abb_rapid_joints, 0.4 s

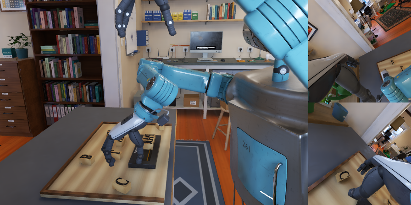R joints 117 26 -93 113 66 -95 101, 532 -84 940, -1 1 -100, 96 -27 -1, 59, tips 15 10 124, 21 84 126, 4 83 125. L joints 149 -8 -63 52 79 -115 59, 470 -43 1284, 0 0 -100, -100 0 0, 96, tips 15 12 123, 21 -106 124, 4 -106 125. Torso joints 182. Base. Camera 606 476 1280, -26 -92 -29, -96 28 -1
T_ROB_R: MoveAbsJ [116.9,26.3,-92.6,113.3,66.0,-95.5,100.9], vmax, fine, tool0;
T_ROB_R: g_MoveTo 58.6;
T_ROB_R: Set_thumb [14.9,9.8,124.4];
T_ROB_R: Set_index [21.4,83.6,125.6];
T_ROB_R: Set_middle [4.5,83.1,125.1];
T_ROB_L: MoveAbsJ [148.8,-7.6,-62.8,51.8,79.2,-115.1,58.8], vmax, fine, tool0;
T_ROB_L: g_MoveTo 96.0;
T_ROB_L: Set_thumb [15.2,12.0,123.1];
T_ROB_L: Set_index [21.2,-105.7,124.2];
T_ROB_L: Set_middle [4.1,-106.2,125.3];
Set_torso [181.6];
Set_base [0.0,0.0,0.0];

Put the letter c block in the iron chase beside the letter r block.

T_ROB_R: MoveAbsJ [121.7,9.9,-100.9,95.0,76.7,-103.2,125.5], vmax, fine, tool0;
T_ROB_R: g_MoveTo 58.4;
T_ROB_R: Set_thumb [15.1,9.1,124.3];
T_ROB_R: Set_index [21.4,83.4,125.6];
T_ROB_R: Set_middle [4.5,83.0,125.1];
T_ROB_L: MoveAbsJ [149.0,-7.8,-62.8,51.4,79.2,-115.1,58.6], vmax, fine, tool0;
Set_torso [180.5];
Set_base [0.1,-0.1,0.0];
